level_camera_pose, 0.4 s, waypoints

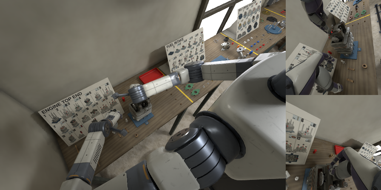R -53 719 442, 0 100 0, -11 0 99, 2, tips 14 34 124, 16 57 125, 6 45 63, -10 43 56, -22 42 51. L -151 780 296, 0 100 0, -22 0 -98, 81, tips 15 2 124, 24 -95 125, 6 -95 125, -10 -40 66, -22 -39 59. Base. Camera 950, 0 84 54, 100 0 0
R487680361500600500489500599002t500500500i500500500m500500500r500500500l500500500 L462695324500600500478500402081t500500500i500500500m500500500r500500500l500500500 B500500500

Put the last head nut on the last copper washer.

R486680361500600500489500599008t500495500i500505500m500500501 L462695324500600500478500402082r500500499l501501500
